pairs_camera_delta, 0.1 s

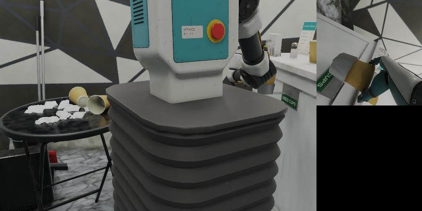R 540 -171 1406, 97 23 10, -3 -29 96, 96, tips 16 -11 123, 24 105 125, 6 105 126, -10 41 63, -22 40 57. Base. Camera 1119, -1 -96 -29

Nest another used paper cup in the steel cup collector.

position x=+0 y=-23 z=-8 rotation rx=-0.1 ry=+0.0 rz=-0.1 thumb thumb_x=+0 thumb_y=+0 thumb_z=+0 index index_x=+0 index_y=+0 index_z=+0 middle middle_x=+0 middle_y=+0 middle_z=+0 ring ring_x=+0 ring_y=+0 ring_z=+1 little little_x=+1 little_y=+0 little_z=+1 | base forward=+0 left=+0 turn_left=+0.0
